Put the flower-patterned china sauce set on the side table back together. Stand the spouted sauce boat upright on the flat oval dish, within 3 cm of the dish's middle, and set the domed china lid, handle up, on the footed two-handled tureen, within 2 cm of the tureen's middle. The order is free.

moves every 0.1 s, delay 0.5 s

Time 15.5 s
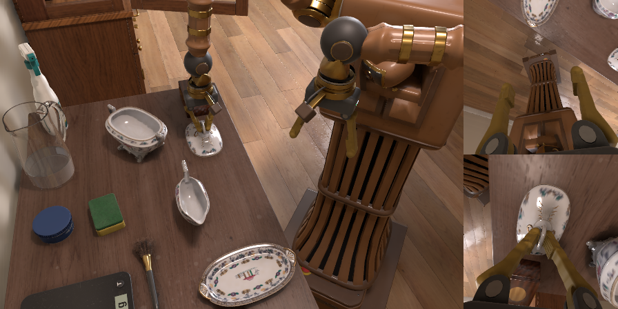C545 R474686470501600500404500472005e490557481 L540631394500600500412500548100e615572384

R501497504
hold
hold
hold
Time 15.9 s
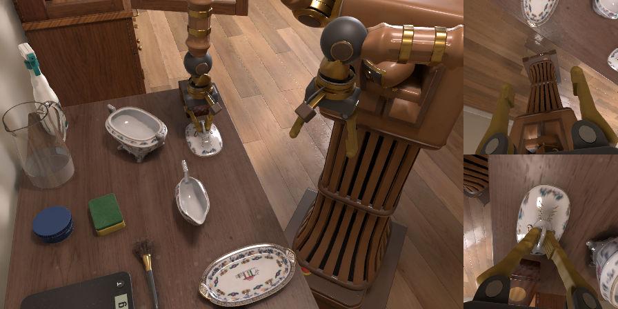C545 R474686470500600500404500472005e490557481 L540631394500600500412500548100e615572384

R501497502
R501495502
R501492501
R501488501
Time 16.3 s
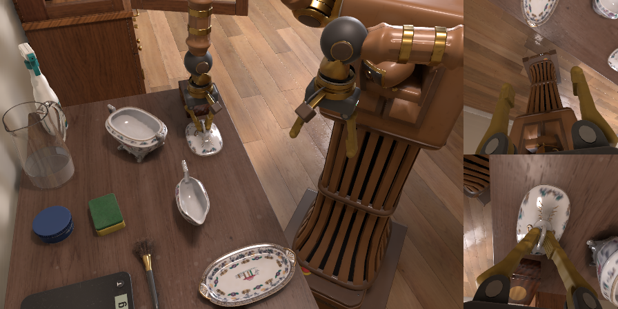C545 R474686471500600500404500472005e491556481 L540631394500600500412500548100e615572384

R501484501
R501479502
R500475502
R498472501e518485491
